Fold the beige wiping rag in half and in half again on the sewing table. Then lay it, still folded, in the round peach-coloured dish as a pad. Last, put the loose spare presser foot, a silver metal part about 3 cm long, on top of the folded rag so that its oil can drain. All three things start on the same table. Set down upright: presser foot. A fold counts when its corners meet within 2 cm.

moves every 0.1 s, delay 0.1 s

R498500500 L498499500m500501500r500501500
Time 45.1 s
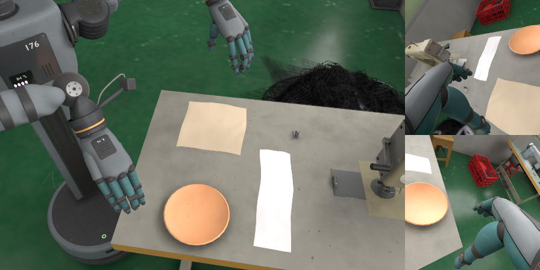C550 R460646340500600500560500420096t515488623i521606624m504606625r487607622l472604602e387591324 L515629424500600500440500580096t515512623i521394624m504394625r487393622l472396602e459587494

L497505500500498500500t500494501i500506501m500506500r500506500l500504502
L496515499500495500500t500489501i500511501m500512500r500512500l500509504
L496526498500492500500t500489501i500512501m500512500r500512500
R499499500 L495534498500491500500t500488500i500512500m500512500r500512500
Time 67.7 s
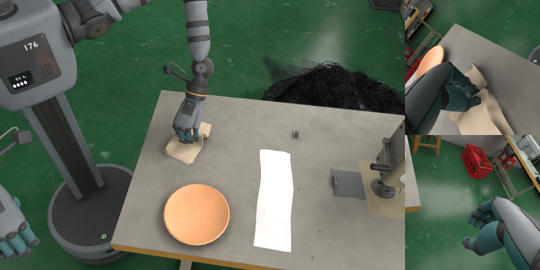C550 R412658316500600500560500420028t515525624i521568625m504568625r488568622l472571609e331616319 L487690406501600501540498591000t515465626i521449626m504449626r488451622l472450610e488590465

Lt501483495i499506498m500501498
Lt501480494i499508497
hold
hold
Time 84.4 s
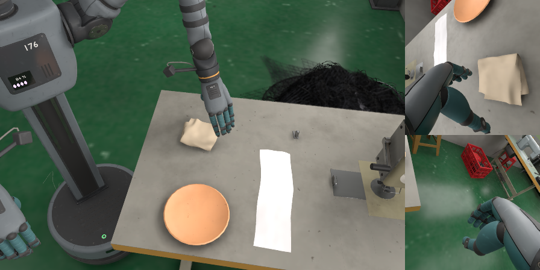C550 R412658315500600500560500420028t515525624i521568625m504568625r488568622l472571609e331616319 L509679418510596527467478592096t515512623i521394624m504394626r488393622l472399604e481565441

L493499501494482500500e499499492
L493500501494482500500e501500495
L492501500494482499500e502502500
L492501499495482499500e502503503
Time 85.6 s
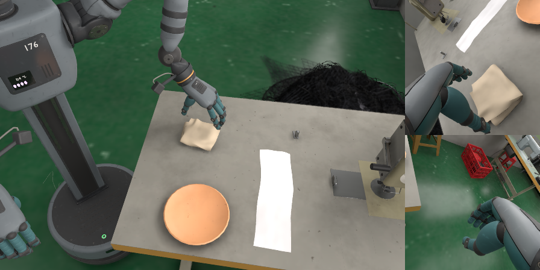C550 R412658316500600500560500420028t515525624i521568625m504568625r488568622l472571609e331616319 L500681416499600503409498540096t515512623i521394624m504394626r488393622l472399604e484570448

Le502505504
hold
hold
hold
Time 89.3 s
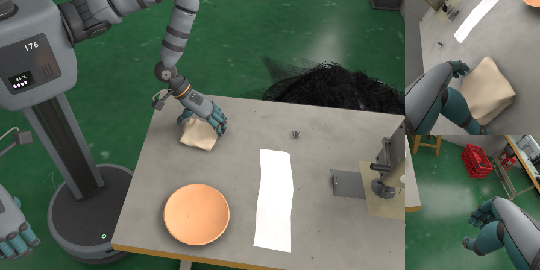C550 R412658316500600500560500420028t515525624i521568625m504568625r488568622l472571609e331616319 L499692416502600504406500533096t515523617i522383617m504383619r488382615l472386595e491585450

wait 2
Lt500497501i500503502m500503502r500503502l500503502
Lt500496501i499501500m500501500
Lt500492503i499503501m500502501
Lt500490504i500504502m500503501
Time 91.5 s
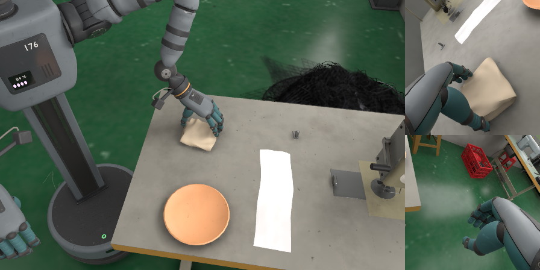C550 R412658316500600500560500420028t515525624i521568625m504568625r488568622l472571609e331616319 L499690416502600504406500533096t515509624i521397625m504396625r488398621l472397603e491585451

Lt500493501i500505501m500503500r499505500l501506503
Lt500489502i500507502m500504501
Lt501487502i500508502m500504501r500504500l500503501
Lm500503500
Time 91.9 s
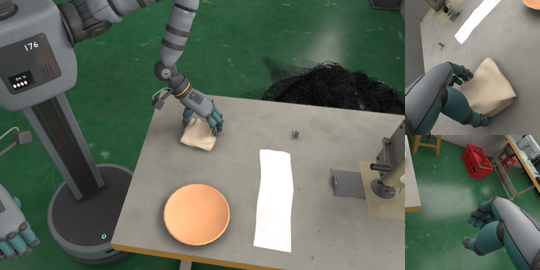C550 R412658316500600500560500420028t515525624i521568625m504568625r488568622l472571609e331616319 L499690416502600504406501533085t515500625i521400626m504400625r487403621l473404607e491585451

Lm500502500l499499500
Lt500498500i500503500
Lt500500499i500501500r500501500l499498499
Lt500503499m500499500
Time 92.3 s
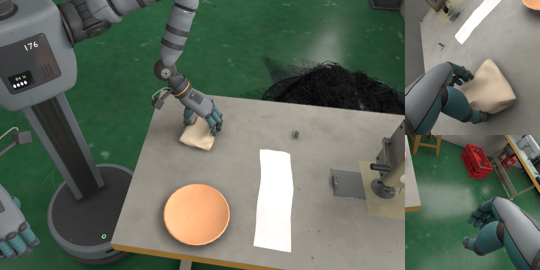C550 R412658316500600500560500420028t515525624i521568625m504568625r488568622l472571609e331616319 L499690416502600504406501533077t515495626i521405626m504402625r487404621l472404607e491584451

Lr500502500l500501500
Lm500501500r500502500l500501501
Lt500502500m500501500
Lt500502500i500500499
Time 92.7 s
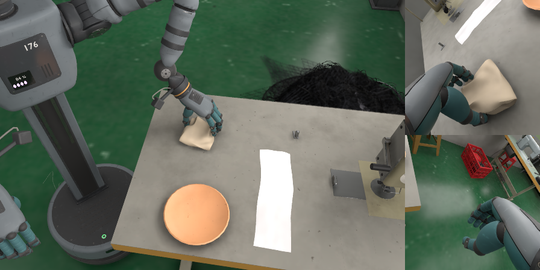C550 R412658316500600500560500420028t515525624i521568625m504568625r488568622l472571609e331616319 L499690416502600503406501533079t515498625i521405626m504402625r487406621l472405607e491584451

L499500501t500503500i500499500m500499500r500499500l501500500
L499498501t500504500i500498500r500497500l500498499
L499497501t500510499i500493499m500494500r500492500l500492496
L499497500t500507499m500499500r500494500l500495498
L499497500t500507499i500493499m500494500r500493500l500493496
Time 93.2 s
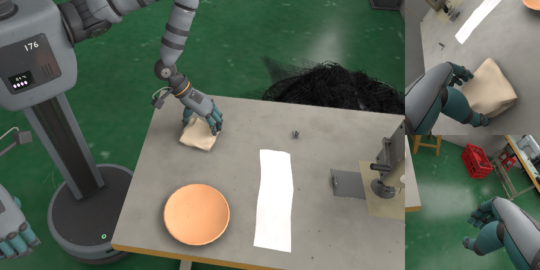C550 R412658316500600500560500420028t515525624i521568625m504568625r488568622l472571609e331616319 L499690416502600504406500533088t515504625i521402626m504401626r487403621l472403606e491584451

L499496500t500505498i500496499m500499500
L499494501t500506498i500495498m500493499r500492499l500494497
L499492501t500508496i500493496m500491496r500490497l500492495
L500489500
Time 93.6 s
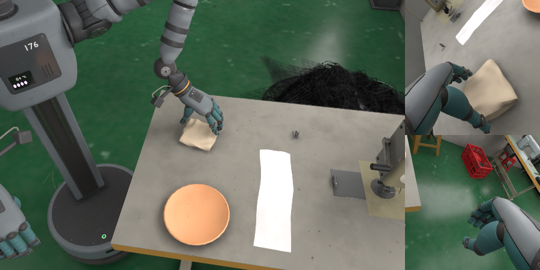C550 R412658316500600500560500420028t515525624i521568625m504568625r488568622l472571609e331616319 L499688416501600504406500533096t515512623i521396625m504396625r487396621l472396602e490582451

L500487500
L499491501t501501499i501495497
L499496501t499500500
hold
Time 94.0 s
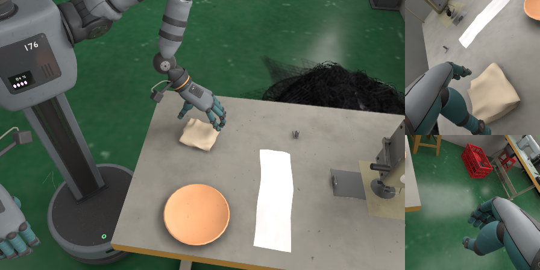C550 R412658316500600500560500420028t515525624i521568625m504568625r488568622l472571609e331616319 L499684416502600504406500533096t515518620i521392623m504388622r487388619l472390598e488577451

Lt500501500
Lt501498501i500499499m500500501r500501501l500504502
L500498500500502500500t501493504i500508502m500506504r500507503l500509506e499496495
L502496501500506500500t500487504i500513502m500512503r500512503l500509506
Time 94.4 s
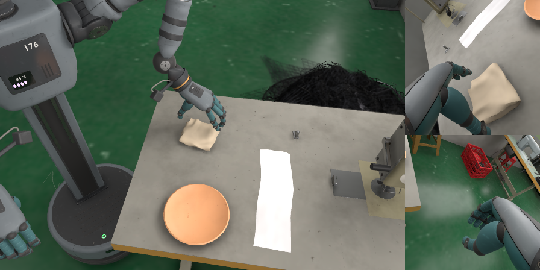C550 R412658316500600500560500420028t515525624i521568625m504568625r488568622l472571609e331616319 L499683416502600504406500533096t515518620i521393623m504388622r487388619l472391599e487577451

L505495502500509500500i500512500m500513502r500512502l500508505
L506496502500509500500t500490502i500507499m500511501r500510501l500507504
L506497502500509499500t500497500i500508499m500511500r500511500l500508504
L506498502500509499500t500499500i500511500m500513500r500512500l500510504
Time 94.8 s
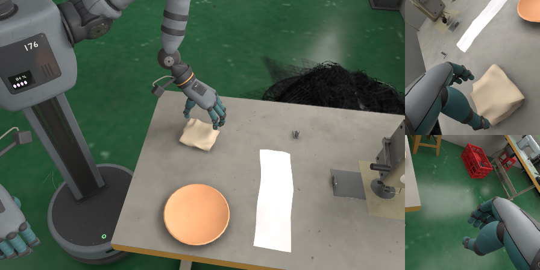C550 R412658316500600500560500420028t515525624i521568625m504568625r488568622l472571609e331616319 L501682416502600504410500543086t515505624i521408625m504401625r487401622l472401605e485573452

L506499502500509500500t500499500i500512500m500512500r500512500l501510503
L506500502500509500500t500493500i500512500m500512500r500512500l501511501
L507500502500509500500t500488500i500505500m500512500r500512500l500512500
L507500502500509500500t500488500i500504500m500505500r500505500l500505500
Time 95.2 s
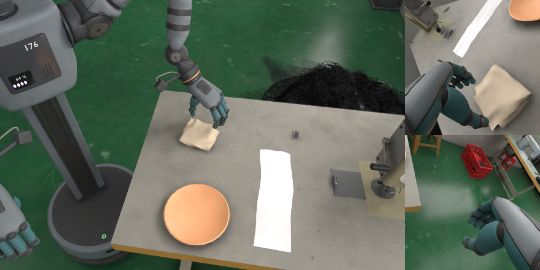C550 R412658316500600500560500420028t515525624i521568625m504568625r488568622l472571609e331616319 L505682417503600503417500556069t515502624i521421625m504416625r487415622l473414610e484573455

L506500502500509500500t500489500i500502500m500505500r500505500l500504500
L506500502500509500500t500488500m500503500l500502500
L506501502500508500500t500498500i500502500m500502500
L506502502500508500500t500500499i500501500l500499500
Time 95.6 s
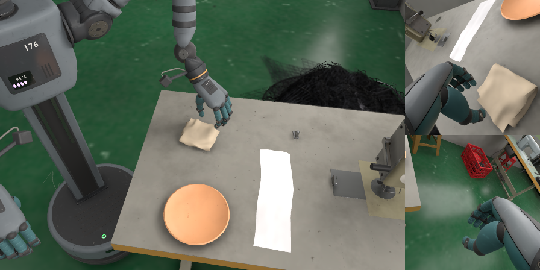C550 R412658316500600500560500420028t515525624i521568625m504568625r488568622l472571609e331616319 L508682417503600503426500567048t515487625i521425625m504424625r487423622l473422609e483574460

L506502502500509500500t500497500m500501500l499500500
L505503502500509500500i500501500l500500499
L505503501500509499500t500499500i500499500m500501500l500500499
L505504502500509499500t500498500m500499500l501500500
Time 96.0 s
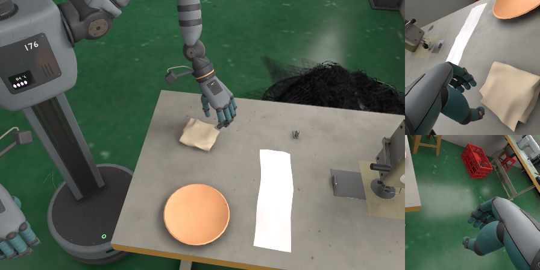C550 R412658316500600500560500420028t515525624i521568625m504568625r488568622l472571609e331616319 L511683418503600503435500576043t515484624i521426625m504425625r487424622l472422609e482577465

L503505502500509500500m500499500l500500501
L501506501500509500500
L500504500500506500500
Lt500499500m500501500
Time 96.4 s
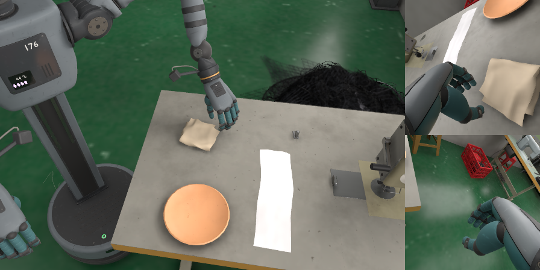C550 R412658316500600500560500420028t515525624i521568625m504568625r488568622l472571609e331616319 L513686418504600503447500585042t515482624i521425625m504424625r487424622l472422609e482582470

hold
L499499501
hold
Lt500499500i500501500m500501500r500501500
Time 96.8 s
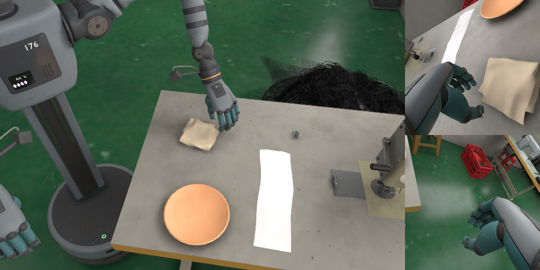C550 R412658316500600500560500420028t515525624i521568625m504568625r488568622l472571609e331616319 L513686419504600503448499586041t515482624i521425625m504425625r487424622l472423610e482583471

L497502500500504500500t500498500r500503500l500503500
L495506500500510500500t500494499i500503500m500501500
L495508500499510500500t500497500m500502500l500502500
L497508500t500497500m500501500
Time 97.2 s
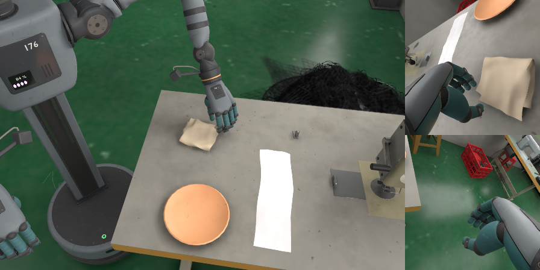C550 R412658316500600500560500420028t515525624i521568625m504568625r488568622l472571609e331616319 L512688418504600502456500590037t515478624i521427625m504426625r487427622l472425610e482586473

L499506501t500502500
L499503500t500501500i500501500m500501500r500501500
L498502502t500499500m500501500r500505500l500505500
Lt500494500i500502500r500505500l500506500
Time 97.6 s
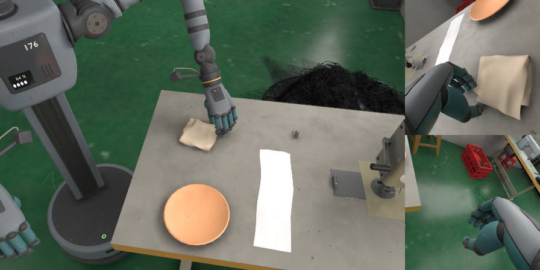C550 R412658316500600500560500420028t515525624i521568625m504568625r488568622l472571609e331616319 L512690418504600501458501591035t515478624i521429625m504428625r487428622l472425610e482589475

L497502504t500498500m500503500r500503500l500502500
L497502505i500501500m500501500r500503500l500503500
L497502505t500496499i500503500m500502500r500503500l500503500
L497502505t500492498i500505499m500502499
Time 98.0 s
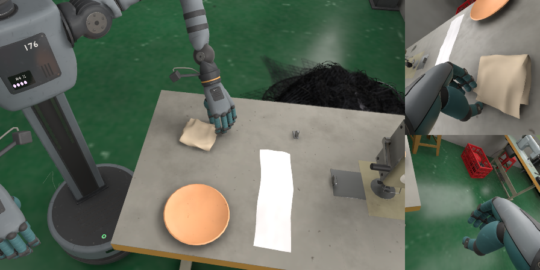C550 R412658316500600500560500420028t515525624i521568625m504568625r488568622l472571609e331616319 L511690419504600501458501591031t515476624i521429625m504430625r487433622l472430610e482590476

L497502505t500501500i500499500m500500501r500501500
L497501505t500499501i500503500m500504500r500503500l500503500
L497501505i500503501r500504500l500504500
Lt500498501i500508501m500505500
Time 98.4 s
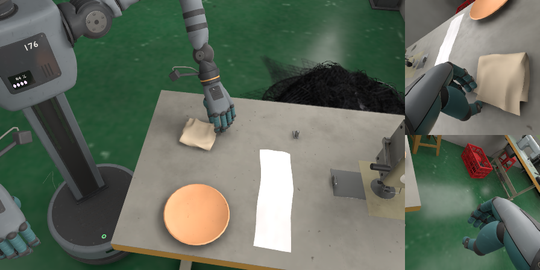C550 R412658316500600500560500420028t515525624i521568625m504568625r488568622l472571609e331616319 L511690420504600501458501591026t515473624i521431625m504432625r487436622l472434610e481590477

L498502504t500496500i500504500m500505500
Lt500496500i500505500m500505500
Lt500497499m500501499r500503500l501503500
L498502503t500493498i500505499m500501499r500504500l500504500
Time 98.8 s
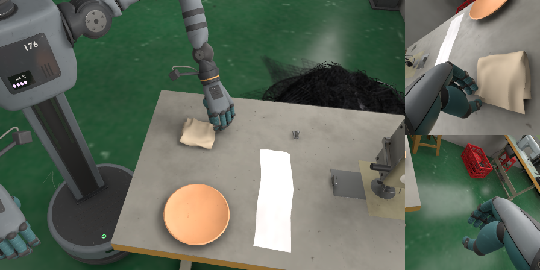C550 R412658316500600500560500420028t515525624i521568625m504568625r488568622l472571609e331616319 L511690420504600501458501591016t515469624i521437625m504438625r487439622l472437610e480590477

Lt500489497i500507498m500502499r500504500l500504500
hold
hold
Lm500501500r500501500l500501500
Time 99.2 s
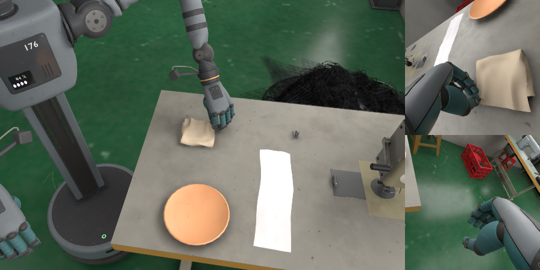C550 R412658316500600500560500420028t515525624i521568625m504568625r488568622l472571609e331616319 L511690420504600501458500591001t516459622i520444623m504440624r487443622l472441610e480590477

Lt499509503i501494502m500499501r500496500l500496500
Li501493503
L498497501i501492503
L498495501t500504501i501492503
Li500495501
